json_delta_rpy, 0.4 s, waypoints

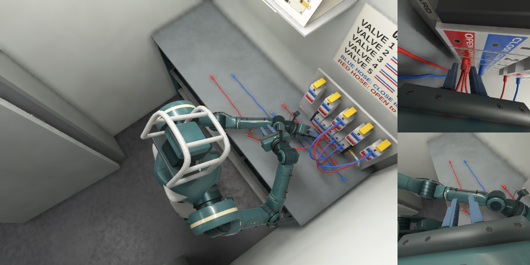R 396 63 248, 1 81 -59, 100 -1 0, 21. L 654 -27 79, 76 -62 -22, 7 -26 96, 24. Base. Camera 104 -274 1393, 1 36 -93, 93 -34 -12

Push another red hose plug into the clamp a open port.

{"right": {"position": {"x": 0.0, "y": 1.0, "z": -1.9}, "rotation": {"roll": -0.5, "pitch": -0.1, "yaw": 0.5}, "grip": 0.25}, "left": {"position": {"x": -66.3, "y": 49.5, "z": 16.7}, "rotation": {"roll": 0.6, "pitch": -0.3, "yaw": -1.0}, "grip": 0.19}, "base": {"forward": 0.1, "left": 0.0, "turn_left": 0.0}}
